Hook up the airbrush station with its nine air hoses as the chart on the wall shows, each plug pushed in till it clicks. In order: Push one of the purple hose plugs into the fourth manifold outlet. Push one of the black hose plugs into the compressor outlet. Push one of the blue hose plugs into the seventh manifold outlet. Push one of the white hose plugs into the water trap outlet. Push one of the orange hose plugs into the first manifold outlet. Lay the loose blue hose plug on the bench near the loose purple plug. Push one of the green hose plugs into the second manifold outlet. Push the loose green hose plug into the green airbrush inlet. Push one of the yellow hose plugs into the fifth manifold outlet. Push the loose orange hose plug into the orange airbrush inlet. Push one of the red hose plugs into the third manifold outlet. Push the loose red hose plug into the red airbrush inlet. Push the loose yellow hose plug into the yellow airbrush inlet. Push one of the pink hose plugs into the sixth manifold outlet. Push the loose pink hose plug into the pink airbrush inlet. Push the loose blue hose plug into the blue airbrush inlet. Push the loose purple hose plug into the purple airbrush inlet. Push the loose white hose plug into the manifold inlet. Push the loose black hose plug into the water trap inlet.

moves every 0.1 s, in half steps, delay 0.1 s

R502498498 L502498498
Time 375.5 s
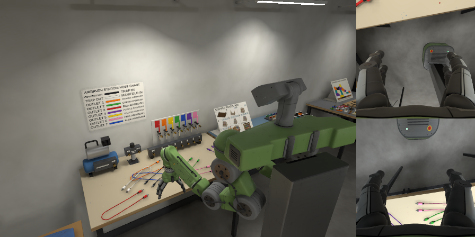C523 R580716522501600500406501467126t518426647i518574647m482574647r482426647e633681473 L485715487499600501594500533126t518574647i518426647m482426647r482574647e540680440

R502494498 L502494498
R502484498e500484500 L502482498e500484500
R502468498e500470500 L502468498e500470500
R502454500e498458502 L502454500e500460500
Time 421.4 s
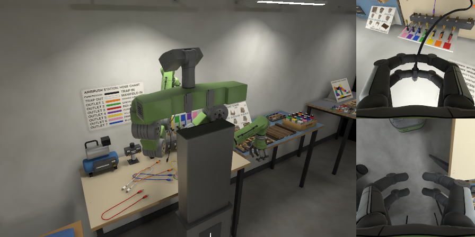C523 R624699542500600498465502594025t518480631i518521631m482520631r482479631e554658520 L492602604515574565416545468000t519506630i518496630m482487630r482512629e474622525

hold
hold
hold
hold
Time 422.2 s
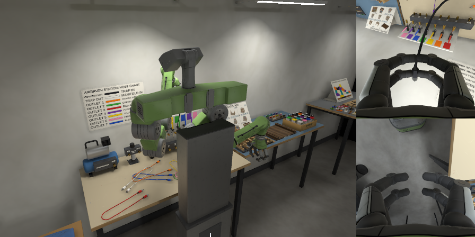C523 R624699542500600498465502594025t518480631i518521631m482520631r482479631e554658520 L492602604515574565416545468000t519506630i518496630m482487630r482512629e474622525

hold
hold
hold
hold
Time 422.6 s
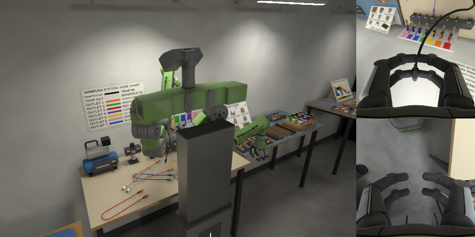C523 R624699542500600498465502594025t518480631i518521631m482520631r482479631e554658520 L492602604515574565416545468000t519506630i518496630m482487630r482512629e474622525

hold
hold
hold
hold
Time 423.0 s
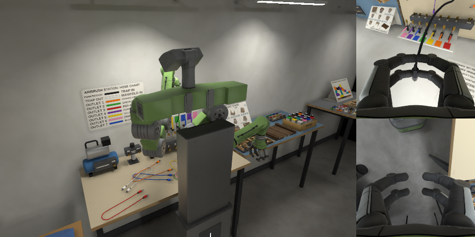C523 R624699542500600498465502594025t518480631i518521631m482520631r482479631e554658520 L492602604515574565416545468000t519506630i518496630m482487630r482512629e474622525

hold
hold
hold
hold
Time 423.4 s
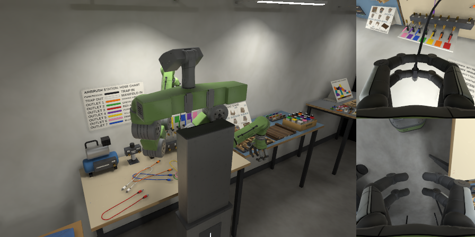C523 R624699542500600498465502594025t518480631i518521631m482520631r482479631e554658520 L492602604515574565416545468000t519506630i518496630m482487630r482512629e474622525

hold
hold
hold
hold
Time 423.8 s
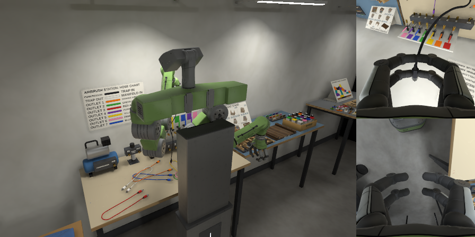C523 R624699542500600498465502594025t518480631i518521631m482520631r482479631e554658520 L492602604515574565416545468000t519506630i518496630m482487630r482512629e474622525

hold
hold
hold
hold
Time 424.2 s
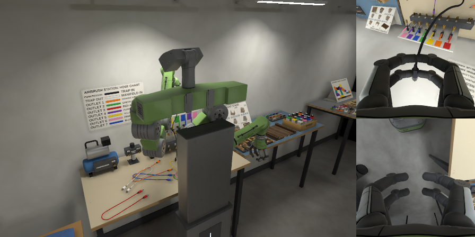C523 R624699542500600498465502594025t518480631i518521631m482520631r482479631e554658520 L492602604515574565416545468000t519506630i518496630m482487630r482512629e474622525

hold
hold
hold
hold
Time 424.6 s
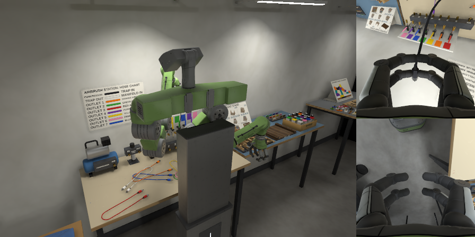C523 R624699542500600498465502594025t518480631i518521631m482520631r482479631e554658520 L492602604515574565416545468000t519506630i518496630m482487630r482512629e474622525

hold
hold
hold
hold
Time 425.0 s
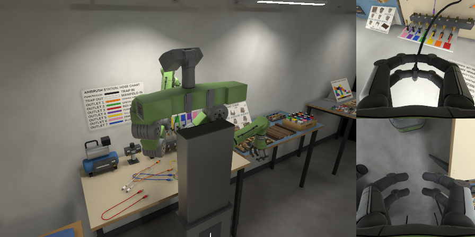C523 R624699542500600498465502594025t518480631i518521631m482520631r482479631e554658520 L492602604515574565416545468000t519506630i518496630m482487630r482512629e474622525

hold
hold
hold
hold
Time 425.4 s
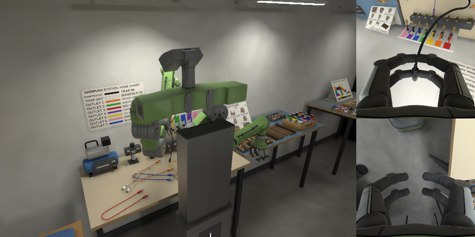C523 R624699542500600498465502594025t518480631i518521631m482520631r482479631e554658520 L492602604515574565416545468000t519506630i518496630m482487630r482512629e474622525

hold
hold
hold
hold
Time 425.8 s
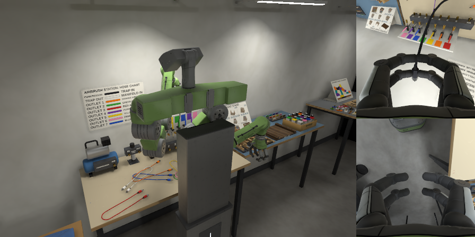C523 R624699542500600498465502594025t518480631i518521631m482520631r482479631e554658520 L492602604515574565416545468000t519506630i518496630m482487630r482512629e474622525

hold
hold
hold
hold
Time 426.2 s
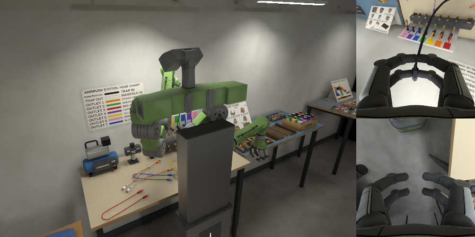C523 R624699542500600498465502594025t518480631i518521631m482520631r482479631e554658520 L492602604515574565416545468000t519506630i518496630m482487630r482512629e474622525

hold
hold
hold
hold
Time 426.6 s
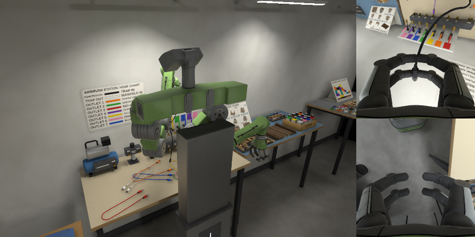C523 R624699542500600498465502594025t518480631i518521631m482520631r482479631e554658520 L492602604515574565416545468000t519506630i518496630m482487630r482512629e474622525

hold
hold
hold
hold
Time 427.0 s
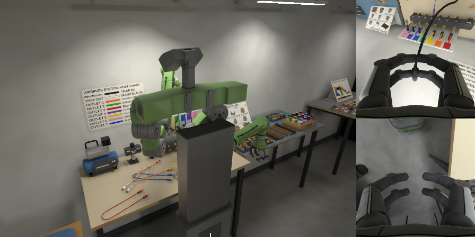C523 R624699542500600498465502594025t518480631i518521631m482520631r482479631e554658520 L492602604515574565416545468000t519506630i518496630m482487630r482512629e474622525

hold
hold
hold
hold
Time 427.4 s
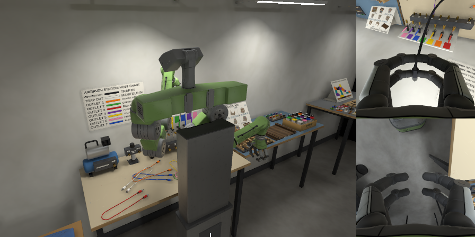C523 R624699542500600498465502594025t518480631i518521631m482520631r482479631e554658520 L492602604515574565416545468000t519506630i518496630m482487630r482512629e474622525

hold
hold
hold
hold
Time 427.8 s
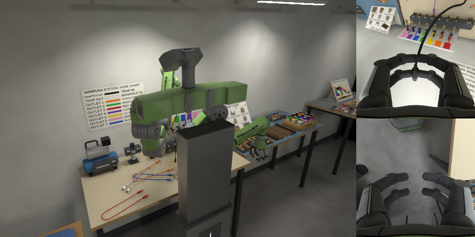C523 R624699542500600498465502594025t518480631i518521631m482520631r482479631e554658520 L492602604515574565416545468000t519506630i518496630m482487630r482512629e474622525

hold
hold
hold
hold
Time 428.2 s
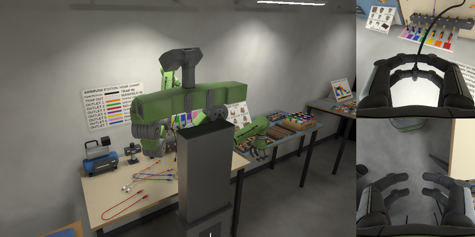C523 R624699542500600498465502594025t518480631i518521631m482520631r482479631e554658520 L492602604515574565416545468000t519506630i518496630m482487630r482512629e474622525

hold
hold
hold
hold
